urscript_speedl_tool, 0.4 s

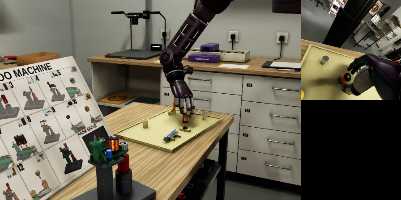R 119 358 1116, 0 100 0, 36 0 -93, 34, tips 13 16 105, 20 62 105, 5 62 106, -9 34 55, -18 33 50. Base. Camera 402, 0 27 96, 100 0 0

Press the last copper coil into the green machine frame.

speedl(in_tool([0.002, 0.001, 0.009, 0.00, 0.00, 0.00]), a=5)
rq_move(166)
set_thumb([0.001, 0.012, 0.001])
set_index([0.000, -0.012, 0.000])
set_middle([0.000, -0.012, 0.000])
set_ring([0.000, 0.000, 0.000])
set_little([0.000, 0.000, 0.000])
set_base([0.000, 0.000, 0.000])
